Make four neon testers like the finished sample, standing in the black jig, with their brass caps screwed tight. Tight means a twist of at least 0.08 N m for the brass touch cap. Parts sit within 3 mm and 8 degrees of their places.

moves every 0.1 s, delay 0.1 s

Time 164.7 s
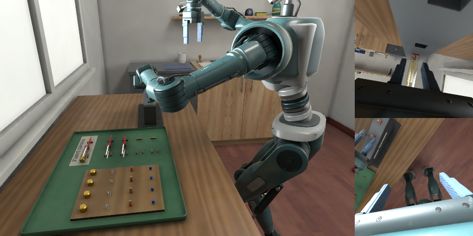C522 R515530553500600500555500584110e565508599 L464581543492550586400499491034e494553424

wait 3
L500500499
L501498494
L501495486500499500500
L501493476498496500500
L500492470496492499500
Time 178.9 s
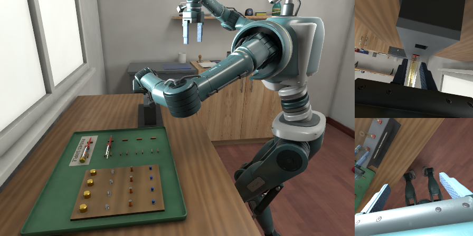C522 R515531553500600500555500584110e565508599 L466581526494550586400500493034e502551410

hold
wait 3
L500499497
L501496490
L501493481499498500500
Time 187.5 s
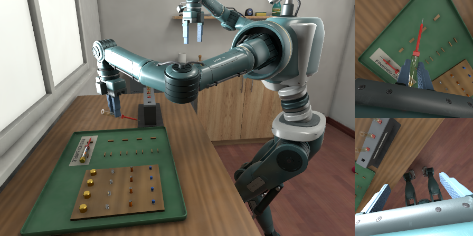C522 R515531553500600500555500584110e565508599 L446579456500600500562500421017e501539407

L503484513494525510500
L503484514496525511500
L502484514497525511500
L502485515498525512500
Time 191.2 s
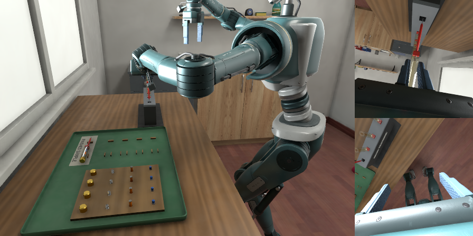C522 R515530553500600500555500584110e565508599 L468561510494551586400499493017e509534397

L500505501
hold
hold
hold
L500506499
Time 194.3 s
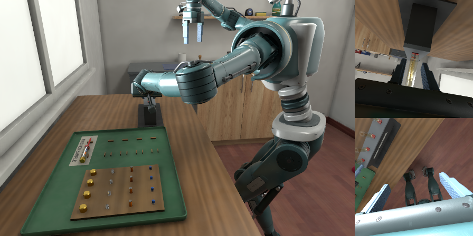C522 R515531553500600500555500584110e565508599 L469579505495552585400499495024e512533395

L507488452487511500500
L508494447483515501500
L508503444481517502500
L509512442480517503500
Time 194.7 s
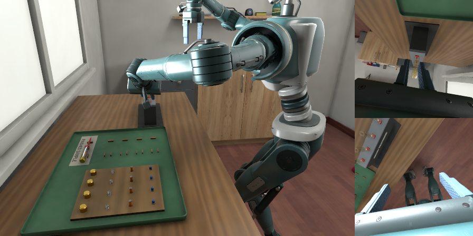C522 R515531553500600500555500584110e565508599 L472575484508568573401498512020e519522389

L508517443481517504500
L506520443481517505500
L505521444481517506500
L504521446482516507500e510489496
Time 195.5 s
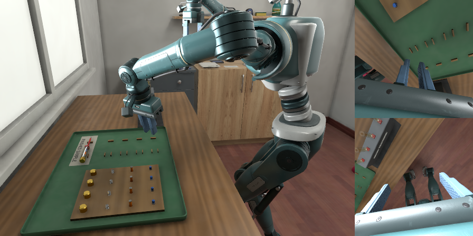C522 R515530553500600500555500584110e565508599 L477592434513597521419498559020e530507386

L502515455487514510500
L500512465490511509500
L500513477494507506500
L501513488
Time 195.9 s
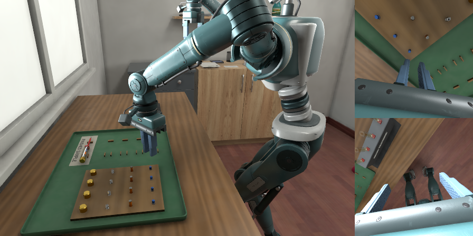C522 R515530553500600500555500584110e565508599 L478599416501600502432499574020e533501386

L501510496
L500507499
hold
hold
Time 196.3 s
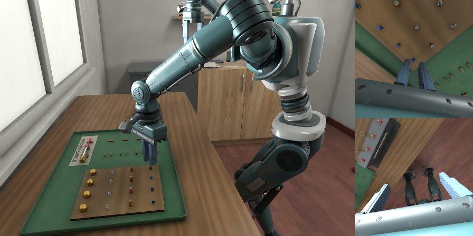C522 R515530553500600500555500584110e565508599 L478603414500600501433499574020e532502386

hold
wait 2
L500504500
L500508500
L500510500
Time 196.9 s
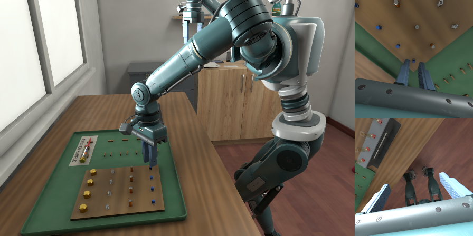C522 R515530553500600500555500584110e565508599 L478604414500600501433499574020e532503386

L500510500
L501507500
L501504500
hold
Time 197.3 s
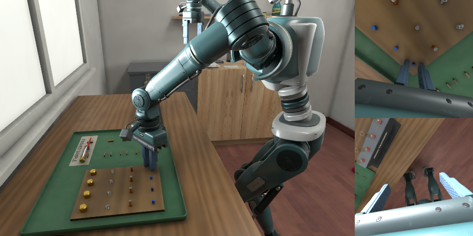C522 R515530553500600500555500584110e565508599 L479607414500600501433499574020e530505387

hold
L500500500499500500480
hold
hold
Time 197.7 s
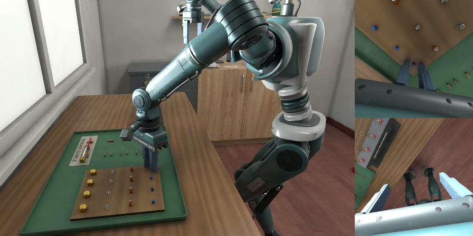C522 R515530553500600500555500584110e565508599 L479608414500600500433500574010e530505387

hold
hold
hold
L500498500
L499492500
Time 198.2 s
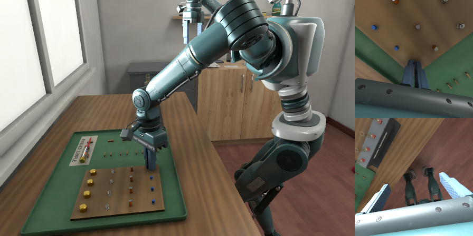C522 R515530553500600500555500584110e565508599 L479607414500600500433500574006e530505387

L499484501
L499476508
L498470517
L497470530
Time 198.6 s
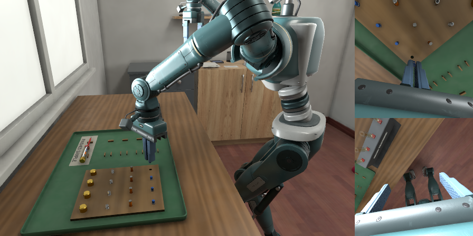C522 R515530553500600500555500584110e565508599 L478597417500600500433500574006e533501387

L497473542
L496476549
L494477551e478527502
L495476552e473538504
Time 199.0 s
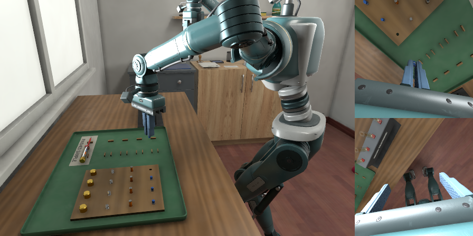C522 R515531553500600500555500584110e565508599 L476586438500600500433500574006e526508388

L495476551e468549509
L495476550
L494477549e458572532
L493477549e457560546
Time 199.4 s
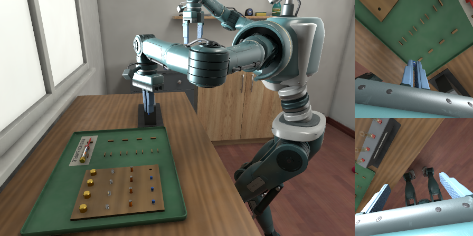C522 R515530553500600500555500584110e565508599 L474575459500600501433500574006e511534396

L493475551e458535553
L494476551e463509551
L494478551e469490545
L494483552e474485544
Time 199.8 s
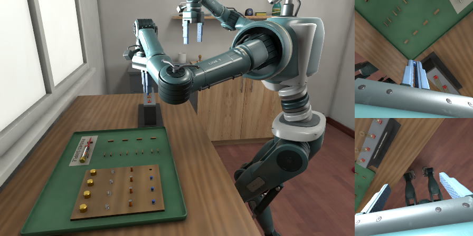C522 R515531553500600500555500584110e565508599 L471565482501600500433501574006e494541418

L495488555e478485546
L494493556e482481546
L493496556e486477545
L494499557e490477545
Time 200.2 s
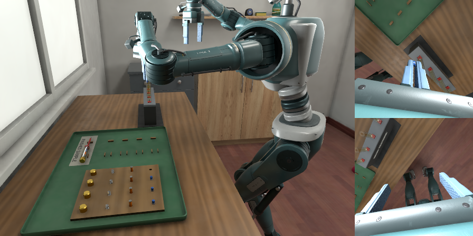C522 R515531553500600500555500584110e565508599 L468561506501600499433501574006e485532439

Re500499500 L495501557e494475544
L495503557e498475547
L494503556e502484550
L494503555
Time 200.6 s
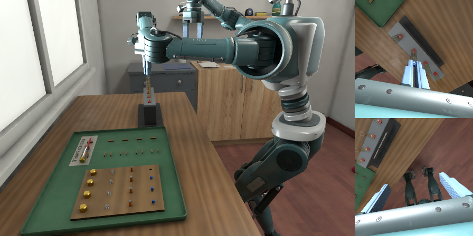C522 R515530553500600500555500584110e565508599 L465561531501600499433501574006e484522461

L494503555
L494502551
L495502545
L496506532
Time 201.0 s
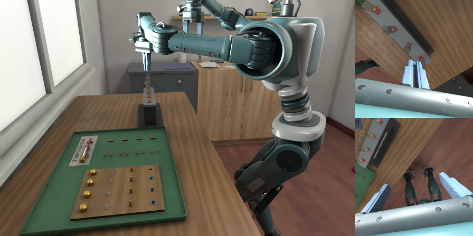C522 R515530553500600500555500584110e565508599 L463562553501600499433501574006e490520485

L497509519
L498509509
L500507503
hold
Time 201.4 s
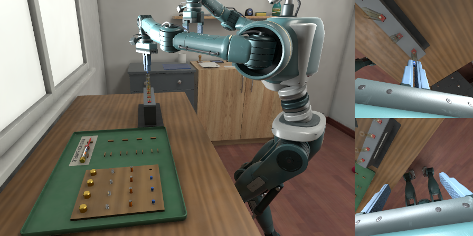C522 R515530553500600500555500584110e565508599 L462565558500600500433500574006e493521491

hold
hold
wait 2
L500502500
L500503500
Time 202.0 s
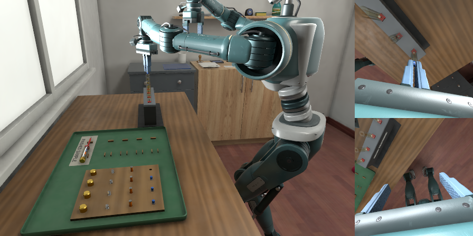C522 R515530553500600500555500584110e565508599 L462565558500600500433500574006e493521491

L499503499
L499504499
L500505499
L500504500
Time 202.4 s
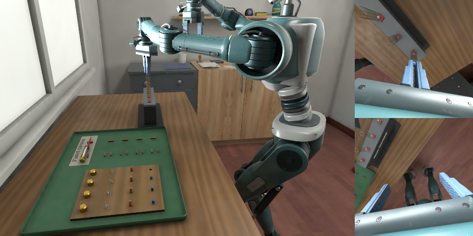C522 R515530553500600500555500584110e565508599 L462567558500600500433500574006e492522490

L500502501
hold
hold
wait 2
L500500500500500500514
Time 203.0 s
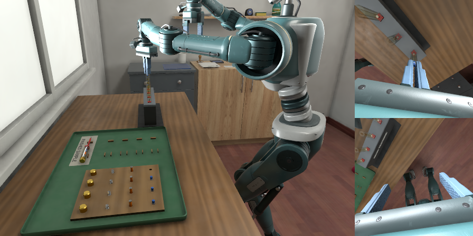C522 R515530553500600500555500584110e565508599 L462568558500600500433500574006e492522490

L500500500500500500508
hold
hold
hold
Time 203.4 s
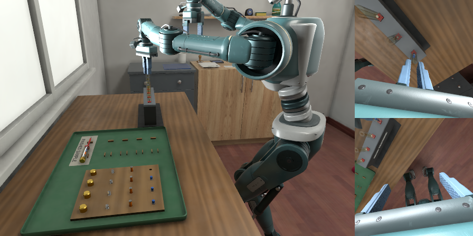C522 R515530553500600500555500584110e565508599 L462568558500600500433500574014e492522490

hold
L500496499
L500489497
L501486490500500500506
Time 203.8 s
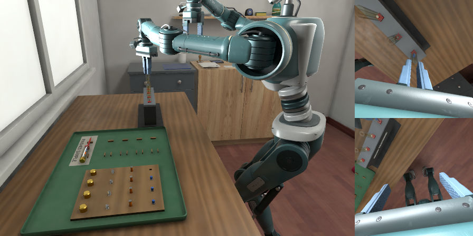C522 R515531553500600500555500584110e565508599 L462567558500600500433500574014e492521490

L503489478
L504493464
L505496452500500500500
L506498446
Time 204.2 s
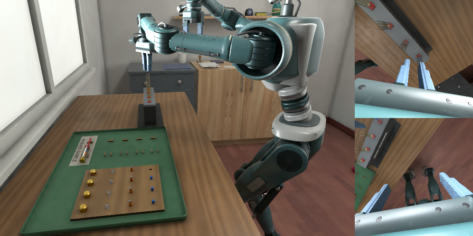C522 R515531553500600500555500584110e565508599 L463562546500600500433500574020e486521473

L506498445
L506498444
L506499444
L507500444
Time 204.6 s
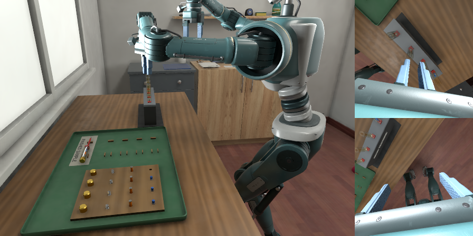C522 R515531553500600500555500584110e565508599 L466561522499600501433499574020e484523447

L507499443
L507500444
L506503446
L506507446
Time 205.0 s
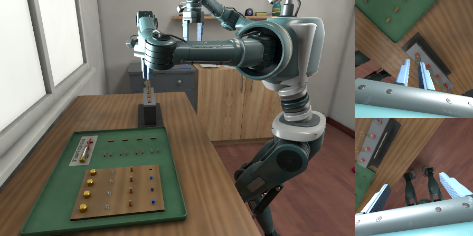C522 R515530553500600500555500584110e565508599 L469561497499600501433499574020e489525424

L506512446
L506517446
L505520447
L505522448
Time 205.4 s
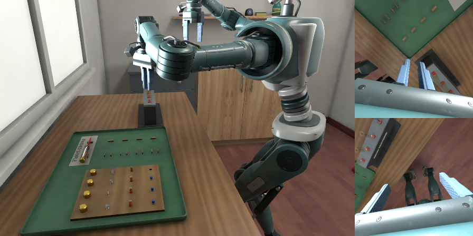C522 R515530553500600500555500584110e565508599 L472567473500600501433499574020e503527403

L506523449
L506522449
L505521450500500500500
L504521450
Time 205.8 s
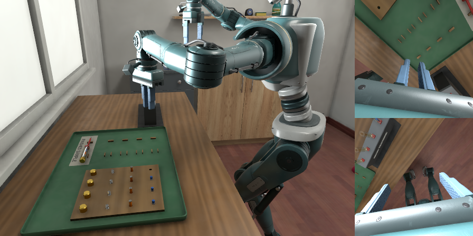C522 R515530553500600500555500584110e565508599 L475577451500600501433499574020e521526388

L504521450e538496479
L505522449
L506522449
L506522450
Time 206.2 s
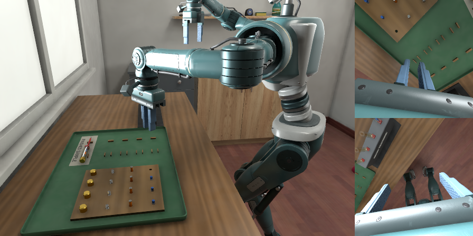C522 R515530553500600500555500584110e565508599 L477587428500600501433499574020e537523381

L505521450
L505520455
L504518463e517500496
L503517472
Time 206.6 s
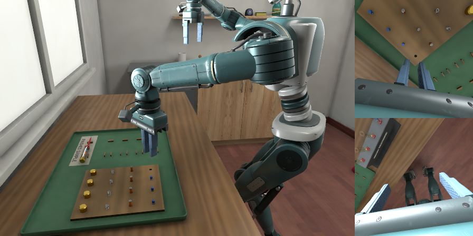C522 R515530553500600500555500584110e565508599 L480596408500600501433499574020e547521378

L501515484
L500512492
L499507498
L500504500
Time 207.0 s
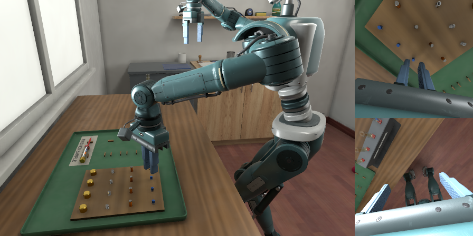C522 R515531553500600500555500584110e565508599 L480602401500600501433499574020e547521378

hold
L500500500
hold
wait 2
L500504500
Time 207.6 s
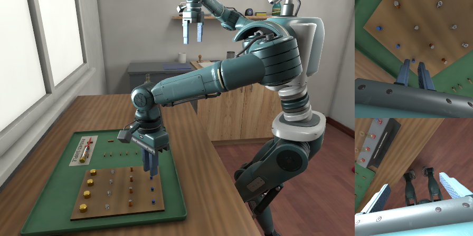C522 R515530553500600500555500584110e565508599 L480603401500600501433500574020e547521378

L500508500
L500510499
L500509499
L500507500
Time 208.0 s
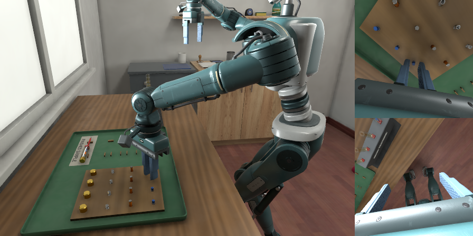C522 R515530553500600500555500584110e565508599 L480606401500600501433500574020e546522378

L500504501
L500502501
hold
hold
L500500500500500500480
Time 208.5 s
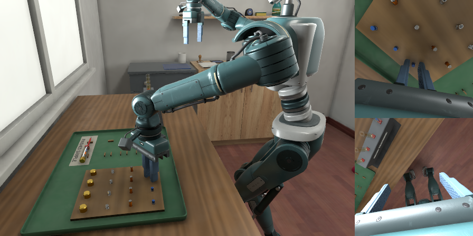C522 R515530553500600500555500584110e565508599 L480608401500600501433500574020e545522379

hold
hold
hold
L500499500
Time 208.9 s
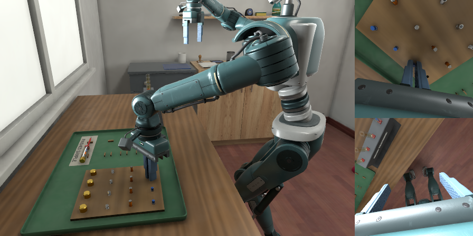C522 R515530553500600500555500584110e565508599 L480608401500600501433500574006e545522379

L500492499
L500485501
L499478508
L499474517e500503500
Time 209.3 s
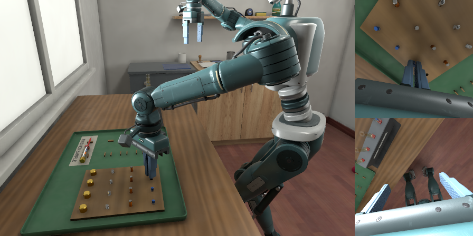C522 R515530553500600500555500584110e565508599 L480603402500600501433500574006e546521378

L498475531
L496478543
L494479548
L494479549
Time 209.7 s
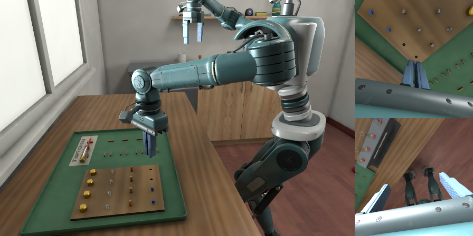C522 R515530553500600500555500584110e565508599 L479592417500600500433500574006e540522380

L494478550
L495478551
L495478550
L495478550
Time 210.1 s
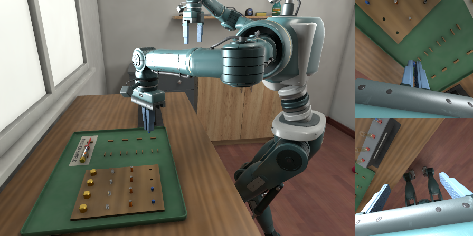C522 R515531553500600500555500584110e565508599 L476582439500600500433500574006e525525385

L495478550
L495479549
L496479550
L496479550
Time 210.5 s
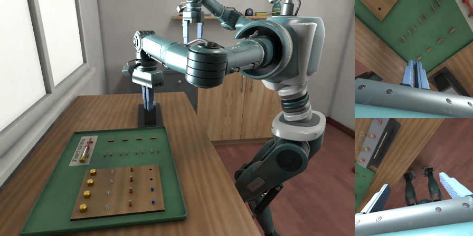C522 R515530553500600500555500584110e565508599 L474573461500600500433500574006e508527398

L495479550
Re500501500 L495481550e469495542
L495485551
L495488553
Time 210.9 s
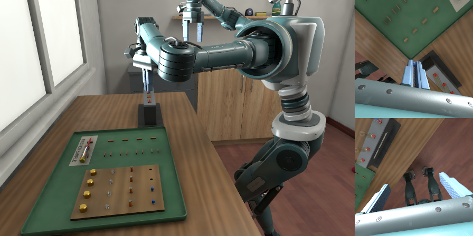C522 R515531553500600500555500584110e565508599 L471564483500600500433500574006e493526417

L494492554
L492496553
L492499554
L493501553
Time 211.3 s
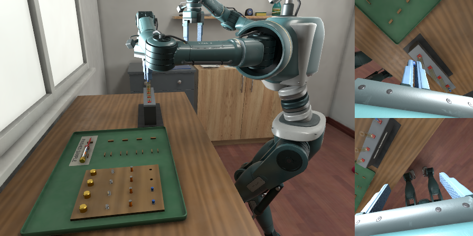C522 R515530553500600500555500584110e565508599 L468561507501600500433500574006e485525440

L494502553
L494502552
L495502549
L496503542
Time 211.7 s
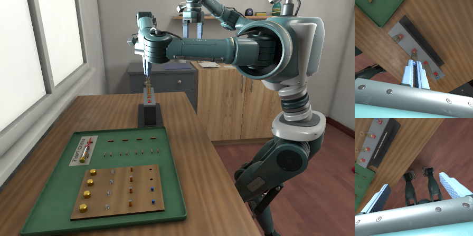C522 R515530553500600500555500584110e565508599 L466561530501600500433500574006e484523462

L497506530
L497509517
L498508506
L499506501
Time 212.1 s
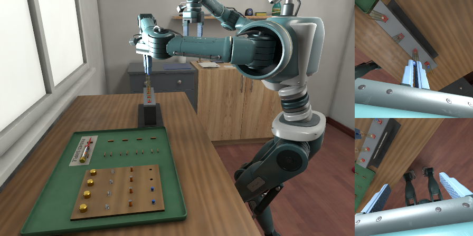C522 R515530553500600500555500584110e565508599 L465564542500600500433500574006e485524471

hold
hold
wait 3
L499501500
L499502500
